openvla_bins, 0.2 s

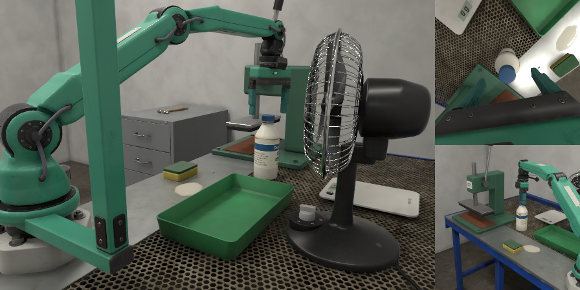R 149 -103 959, -2 97 24, -91 9 -40, 96. Camera 1035, 1 -97 -24

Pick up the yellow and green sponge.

108 116 124 129 85 117 223
